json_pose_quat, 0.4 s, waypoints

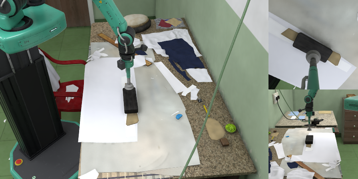R 484 259 105, 1 0 -100, 98 -19 1, 40. Camera 1146 -456 944, -50 56 -66, 76 65 -2
{"arm": {"position": [0.484, 0.259, 0.105], "rotation": [0.000, 0.771, 0.637, 0.004], "gripper": 0.040}}

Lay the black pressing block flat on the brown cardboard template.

{"arm": {"position": [0.484, 0.259, 0.129], "rotation": [0.000, 0.771, 0.637, 0.000]}}
